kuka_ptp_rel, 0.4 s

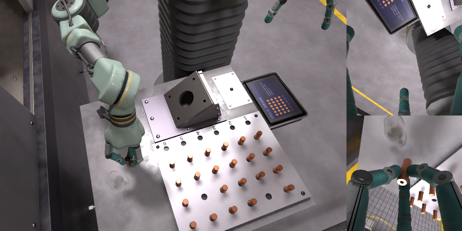R joints 76 51 -71 72 -145 98 79, 631 -462 119, 28 -17 -94, 2 99 -17, 10, tips 0 -13 146, 11 6 146, -11 7 147. L joints 113 25 -90 100 -107 118 -53, 452 81 320, 0 0 -100, 0 -100 0, 142, tips 0 82 147, 71 -41 147, -71 -41 147. Torso joints 402. Camera 862 -403 705, -48 15 -87, 32 95 -1

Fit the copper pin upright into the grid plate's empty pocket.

R: PTP_REL {A1 1.02, A2 -2.51, A3 -1.85, A4 10.21, A5 -3.80, A6 6.32, A7 9.09}
R: GRIP(0.0)
R: SET_index({index_x 0.5, index_y 1.4, index_z 0.3})
R: SET_middle({middle_x 0.0, middle_y -1.1, middle_z -0.1})
L: PTP_REL {A1 0.81, A2 5.08, A3 -1.26, A4 2.40, A5 0.01, A6 0.23, A7 -3.01}
